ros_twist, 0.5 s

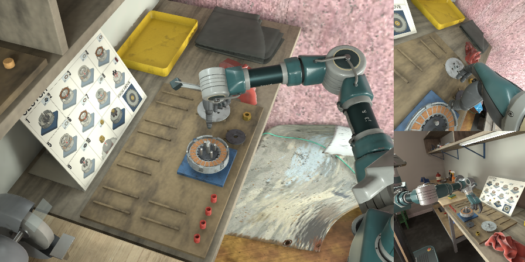R 545 -422 113, -2 6 -100, 20 -98 -6, 57, tips 15 6 124, 24 79 125, 6 77 125, -10 40 66, -22 39 60. Base. Camera 246 503 1084, 24 -64 -73, -94 -35 0

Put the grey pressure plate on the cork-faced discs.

twist: {linear: {x: 0.043, y: -0.169, z: -0.053}, angular: {x: -0.09, y: -0.01, z: 0.25}}
gripper: {position: 0.034}
thumb: {thumb_x: 0.000, thumb_y: 0.015, thumb_z: 0.001}
index: {index_x: 0.000, index_y: -0.001, index_z: 0.000}
middle: {middle_x: 0.000, middle_y: -0.008, middle_z: 0.000}
ring: {ring_x: 0.000, ring_y: 0.002, ring_z: 0.000}
little: {little_x: 0.001, little_y: -0.002, little_z: 0.002}
cmd_vel: {linear: {x: 0.000, y: 0.000}, angular: {z: 0.000}}
